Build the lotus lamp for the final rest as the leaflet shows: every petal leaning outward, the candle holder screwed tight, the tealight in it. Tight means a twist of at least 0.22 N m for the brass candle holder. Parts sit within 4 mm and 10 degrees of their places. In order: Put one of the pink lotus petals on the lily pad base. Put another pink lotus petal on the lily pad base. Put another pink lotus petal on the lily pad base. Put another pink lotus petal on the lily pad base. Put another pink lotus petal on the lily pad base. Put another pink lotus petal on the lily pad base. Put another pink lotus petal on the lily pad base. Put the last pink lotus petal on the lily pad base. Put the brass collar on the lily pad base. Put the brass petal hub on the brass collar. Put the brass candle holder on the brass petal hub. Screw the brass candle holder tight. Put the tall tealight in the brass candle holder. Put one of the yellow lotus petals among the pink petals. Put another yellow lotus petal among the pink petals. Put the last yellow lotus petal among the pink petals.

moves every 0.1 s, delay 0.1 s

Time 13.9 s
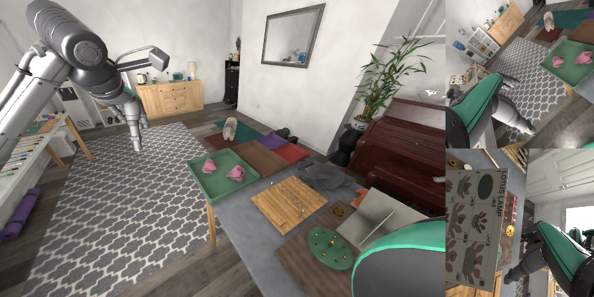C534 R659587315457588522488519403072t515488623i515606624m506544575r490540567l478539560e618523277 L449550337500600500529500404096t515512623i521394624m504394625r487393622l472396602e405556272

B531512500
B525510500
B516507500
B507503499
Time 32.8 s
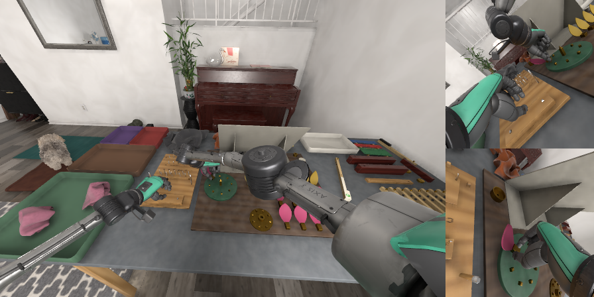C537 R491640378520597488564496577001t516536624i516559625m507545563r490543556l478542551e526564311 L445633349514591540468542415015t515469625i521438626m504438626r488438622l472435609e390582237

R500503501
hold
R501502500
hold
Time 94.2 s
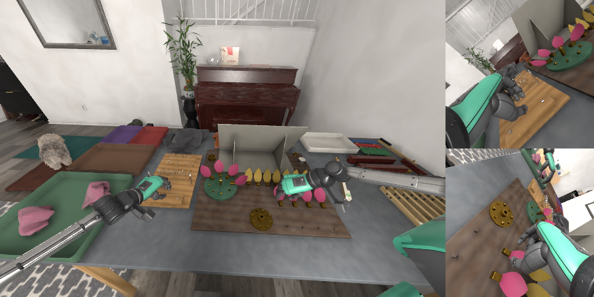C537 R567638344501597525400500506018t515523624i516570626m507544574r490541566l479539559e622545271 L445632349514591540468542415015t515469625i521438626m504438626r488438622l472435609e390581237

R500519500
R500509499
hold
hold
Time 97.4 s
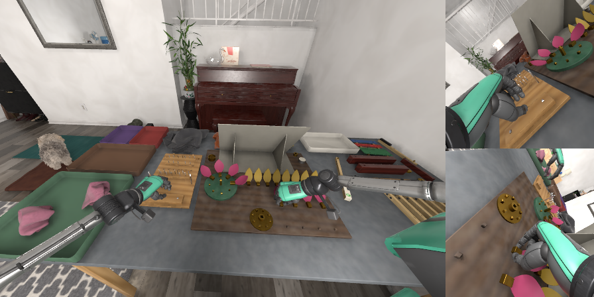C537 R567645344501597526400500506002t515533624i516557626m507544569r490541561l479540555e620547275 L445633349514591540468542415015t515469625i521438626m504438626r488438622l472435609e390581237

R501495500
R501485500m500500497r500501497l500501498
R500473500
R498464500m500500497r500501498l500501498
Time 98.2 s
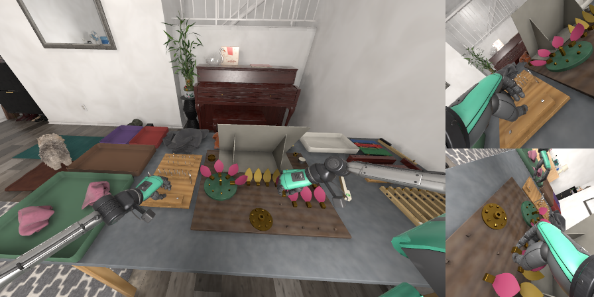C537 R564627345504597526401500513002t515532624i516557626m507544564r490542556l478541551e623543267 L445632349514591540468542415015t515469625i521438626m504438626r488438622l472435609e390581237

R485475504500517500500
R485481503500517500500
R485487504500517501500
R484494504500517501500
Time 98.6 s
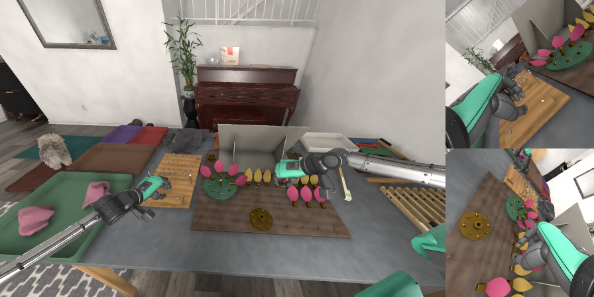C537 R558617347510597524407500538003t515533624i516557626m507545563r490543556l478541551e624543265 L445633349514591540468542415015t515469625i521438626m504438626r488438622l472435609e390581237

R483498504500518500500
R483500504500518500500
R484500504500517500500
R485499504500517500500
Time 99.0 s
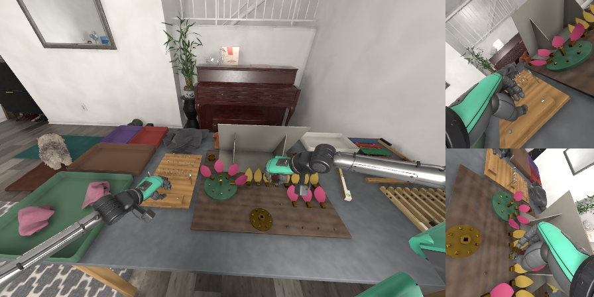C537 R551615349516597520420500561003t515533624i516557626m507545563r490543556l478541551e622544270 L445633349514591540468542415015t515469625i521438626m504438626r488438622l472435609e390581237

R485499505501518500500
R484500504501518500500
R485500504500517500500
R486500504500517500500
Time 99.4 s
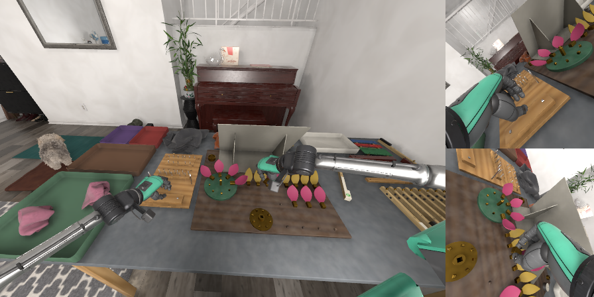C537 R544615351521597515441500581003t515533624i516557626m507545563r490543556l478541551e617546281 L445633349514591540468542415015t515469625i521438626m504438626r488438622l472435609e390581237

R486500504501517500500
R485500504501517500500
R484500505500517500500e480502527
R484499505500517500500
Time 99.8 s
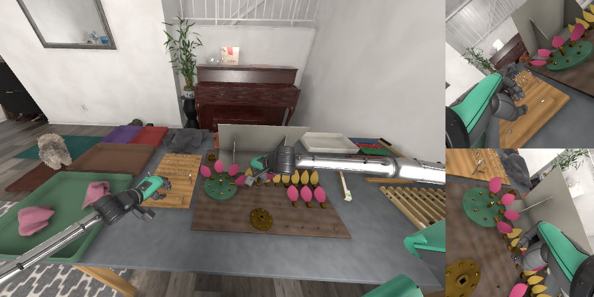C537 R539616352523597511461499592003t515533624i516557626m507545563r490543556l478541551e612547289 L445633349514591540468542415015t515469625i521438626m504438626r488438622l472435609e390581237

R485499505500517500500
R485500504500517500500
R485500504500517499500
R485500505500517499500
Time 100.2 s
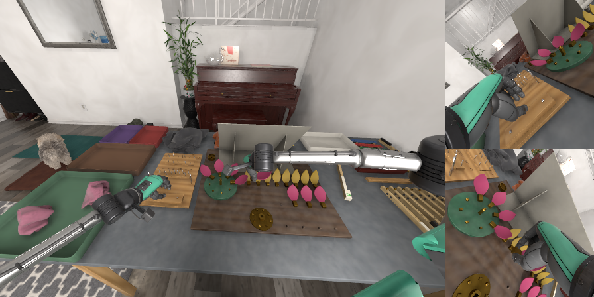C537 R532615354525597504489499599003t515533624i516557626m507545563r490543556l478541551e600549302 L445632349514591540468542415015t515469625i521438626m504438626r488438622l472435609e390581236

R485501505500517500500
R484500505500517500500
R484499504500517500500
R485499504500517500500
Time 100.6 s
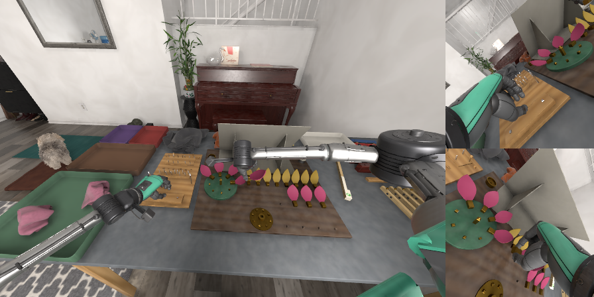C537 R525615356525597497515499599003t515533624i516557626m507545563r490543556l478541551e588551310 L445632349514591540468542415015t515469625i521438626m504438626r488438622l472435609e390581236

R485501504500517500500
R485506503501517499500e470505511
R485511503501517499500
R485514504500517500500
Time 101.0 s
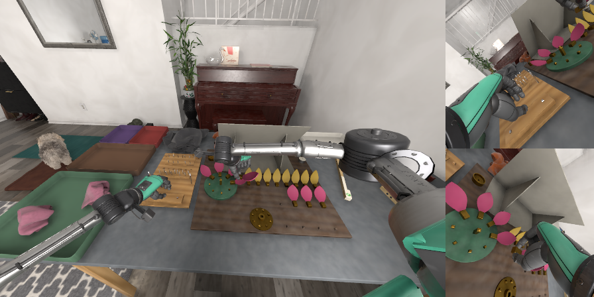C537 R519617358524597491537499593003t515533624i516557626m507545563r490543556l478541551e579553314 L445632349514591540468542415015t515469625i521438626m504438626r488438622l472435609e390581236

R486518504500517500500
R486519505500516500500
R490524505500513500500t503519493i503480492
R495529504501507500500
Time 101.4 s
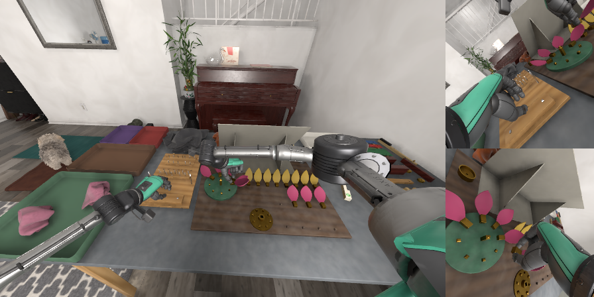C537 R513625359522597485559499580003t515533624i516557626m507545563r490543556l478541551e565559316 L445633349514591540468542415015t515469625i521438626m504438626r488438622l472435609e390581236

R498529502501502500500
R500522500e494507498
R501512499e498502500
R500504499
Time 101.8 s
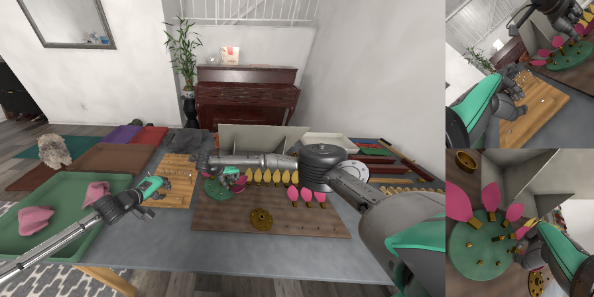C537 R511637361521597484565498576003t515533624i516557626m507545563r490543556l478541551e560565315 L445633349514591540468542415015t515469625i521438626m504438626r488438622l472435609e390581236

hold
R500499500
hold
hold
R500502499500499499500
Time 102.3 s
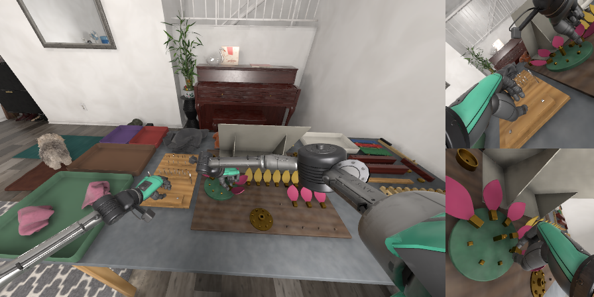C537 R511637360521597485564498576003t515533624i516557626m507545563r490543556l478541551e560564315 L445632349514591540468542415015t515469625i521438626m504438626r488438622l472435609e390581236

R500504499500498498500
R499504499501498498500
hold
hold
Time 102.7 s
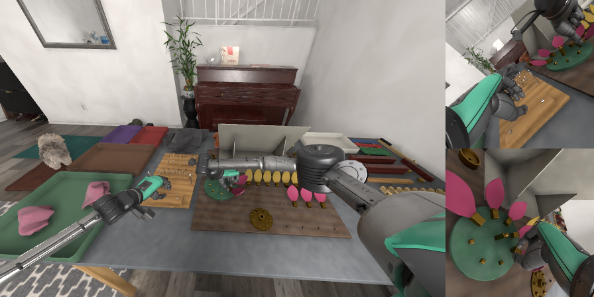C537 R511639360523596486563497578003t515533624i516557626m507545563r490543556l478541551e559565315 L445632349514591540468542415015t515469625i521438626m504438626r488438622l472435609e390581236

hold
R501500500
R502499500
hold
hold
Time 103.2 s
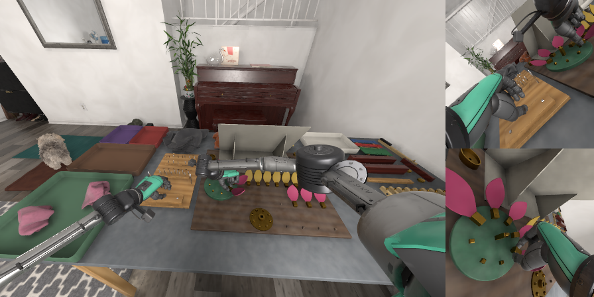C537 R512639360523596486563496578003t515533624i516557626m507545563r490543556l478541551e559565315 L445632349514591540468542415015t515469625i521438626m504438626r488438622l472435609e390581236

hold
hold
hold
R500499501
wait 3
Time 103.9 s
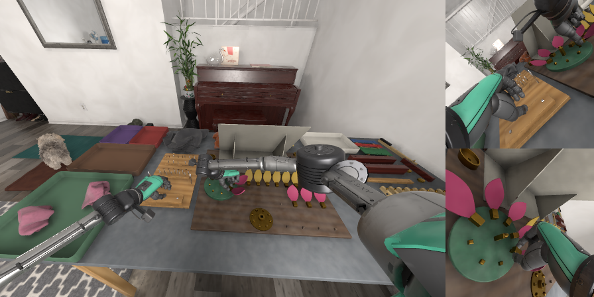C537 R512638360523596486563496578003t515533624i516557626m507545563r490543556l478541551e559565315 L445632349514591540468542415015t515469625i521438626m504438626r488438622l472435609e390581236

R500501500
R501501500
R501502500
R501502500
R500502499
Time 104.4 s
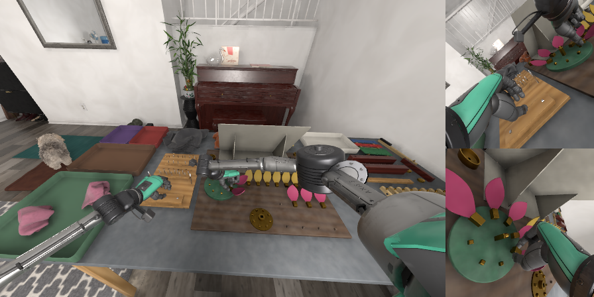C537 R512639360523596486563496578003t515533624i516557626m507545563r490543556l478541551e559565315 L445632349514591540468542415015t515469625i521438626m504438626r488438622l472435609e390581236

R500502500
hold
R500500500
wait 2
R500501500
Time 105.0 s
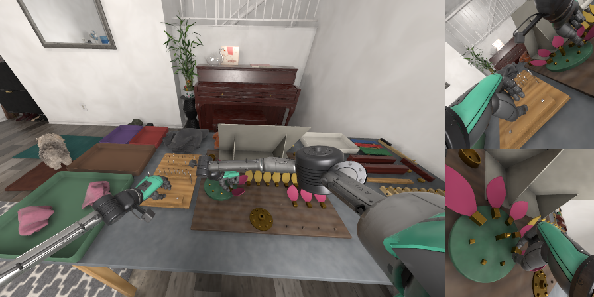C537 R512640360523596486563496578003t515533624i516557626m507545563r490543556l478541551e559566315 L445632349514591540468542415015t515469625i521438626m504438626r488438622l472435609e390581236

R500502500
R500502500
R500502500
R500503500
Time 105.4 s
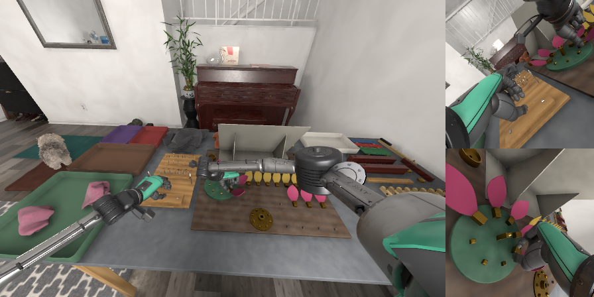C537 R512641361523596486563496578003t515533624i516557626m507545563r490543556l478541551e559566315 L445632349514591540468542415015t515469625i521438626m504438626r488438622l472435609e390581236

R500504500
hold
hold
R500501500
R500499499
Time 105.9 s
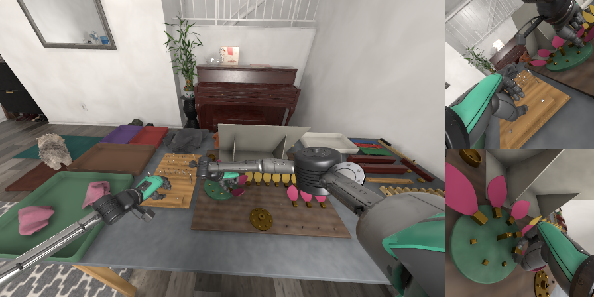C537 R512641361523596486563496578003t515533624i516557626m507545563r490543556l478541551e558567315 L445632349514591540468542415015t515469625i521438626m504438626r488438622l472435609e390581237

hold
hold
hold
R500500500t502510497i502489496
Rt500499500i500499500
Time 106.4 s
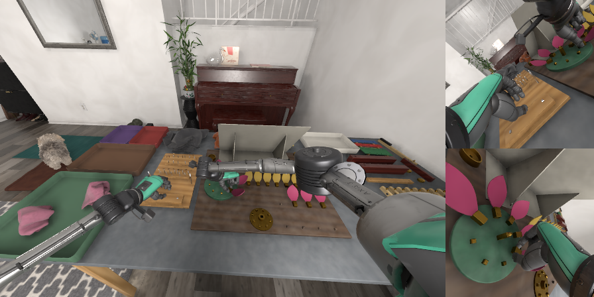C537 R512641361523596486563496578003t515533624i516557626m507545563r490543556l478541551e558566315 L445632349514591540468542415015t515469625i521438626m504438626r488438622l472435609e390581237

Ri500501500
Rt500499500i500502500
Rt500499500i500502500
Rt500498500i499502500
Rt500491500i499510499m500498503r500499504l500500502
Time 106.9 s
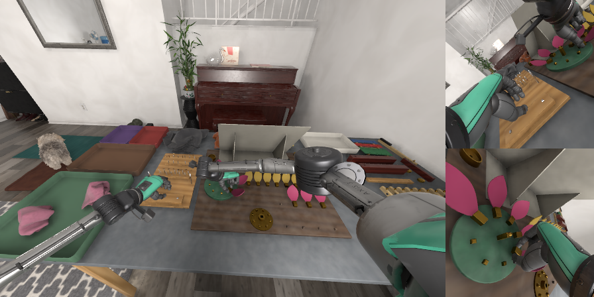C537 R512641361523596486563496578007t515530624i516560626m507545563r490543556l478541551e558566315 L445632349514591540468542415015t515469625i521438626m504438626r488438622l472435609e390581236

Rt500491500i499510499m500499504l500499503
Rt500495500m500499507r500497504l501498506
Rt500500501r500499505
R500494500r500499505l500500503
